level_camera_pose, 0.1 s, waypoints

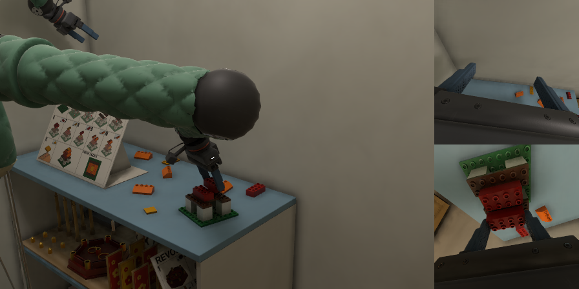R -16 548 1273, 30 93 20, -55 0 83, 62. L -499 203 1882, 65 64 42, 65 -18 -74, 110. Base. Camera 643, 0 32 95, 100 1 0
R496637568530593520445500583062 L375551721565564542565482426110 B500500500

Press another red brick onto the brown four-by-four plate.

R496639568530593520444500583053 L375551721564565541565482426110
